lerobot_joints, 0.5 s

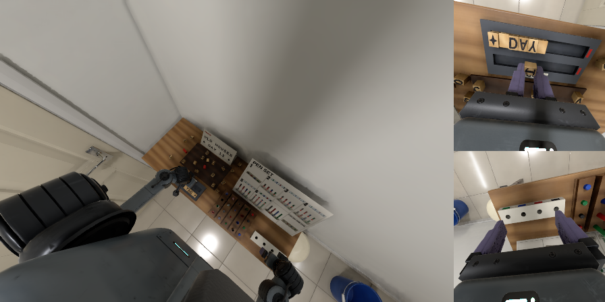R joints -47 -6 2 125 13 -78 -18, 160 -259 139, 0 0 -100, 0 100 0, 94. L joints -34 12 5 103 -33 -65 31, 197 298 46, 1 0 -100, 4 100 0, 21. Torso joints 663. Base. Head 37 69. Camera 205 34 970, 29 22 -93, 60 -80 0
{"right_j1.pos": -46.5, "right_j2.pos": -6.0, "right_j3.pos": 2.1, "right_j4.pos": 125.1, "right_j5.pos": 12.7, "right_j6.pos": -78.1, "right_j7.pos": -18.2, "right_grip.pos": 100, "left_j1.pos": -33.9, "left_j2.pos": 12.4, "left_j3.pos": 4.8, "left_j4.pos": 102.8, "left_j5.pos": -32.6, "left_j6.pos": -65.2, "left_j7.pos": 30.7, "left_grip.pos": 22, "t1.pos": 662.9, "forward.pos": 0.0, "left.pos": 0.0, "turn_left.pos": 0.0, "pan.pos": 37.0, "tilt.pos": 68.8}

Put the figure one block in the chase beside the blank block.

{"right_j1.pos": -46.5, "right_j2.pos": -6.0, "right_j3.pos": 2.1, "right_j4.pos": 125.0, "right_j5.pos": 12.7, "right_j6.pos": -78.0, "right_j7.pos": -18.2, "right_grip.pos": 100, "left_j1.pos": -36.2, "left_j2.pos": -9.3, "left_j3.pos": 27.6, "left_j4.pos": 108.6, "left_j5.pos": -36.6, "left_j6.pos": -66.6, "left_j7.pos": 48.9, "left_grip.pos": 14, "t1.pos": 663.6, "forward.pos": -0.1, "left.pos": -0.1, "turn_left.pos": 0.0, "pan.pos": 36.9, "tilt.pos": 68.8}
